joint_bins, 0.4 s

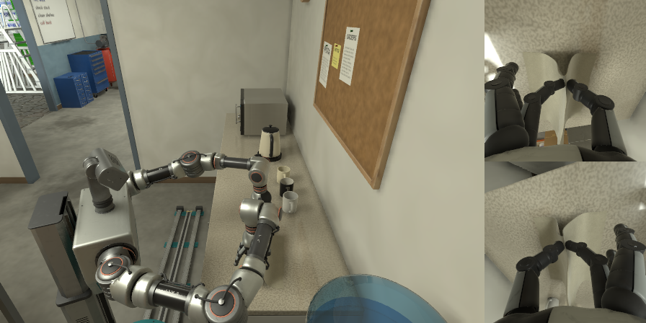R joints 97 48 -79 95 -90 104 78, 547 -271 1030, 9 -6 -99, -85 51 -11, 0, tips 0 -10 144, 23 81 144, 0 7 146, -23 78 145. L joints 105 -5 -103 37 -70 88 10, 676 -57 1030, 10 -6 -99, 85 -51 11, 0, tips 0 11 144, 23 -78 145, 0 -6 146, -23 -86 142. Torso joints 621. Base. Camera 200 -967 1877, 33 81 -48, 92 -38 0

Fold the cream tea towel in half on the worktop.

173 120 101 120 146 127 126 0 128 128 128 128 128 128 128 128 128 128 128 128 146 134 135 129 131 133 127 0 128 128 128 128 128 128 128 128 128 128 128 128 128 128 128 128
